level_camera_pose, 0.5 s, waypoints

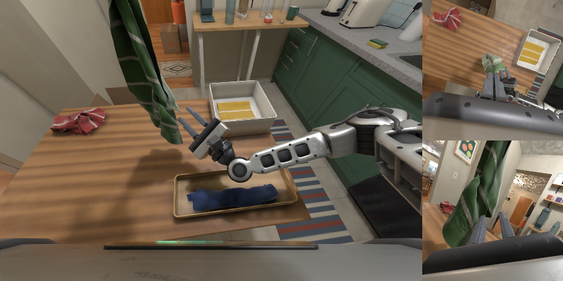R -71 290 295, -69 -22 69, 66 -59 47, 28. L -141 7 289, -10 97 22, 97 5 22, 2. Base. Head 0 54. Camera 1339, 0 81 58, 100 0 0
R482572324431478569566441547028 L465502322490597522597505522002 B500500500 E500500

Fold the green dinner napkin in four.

R479571328431478569566441547026 L465502322490597522597505523000
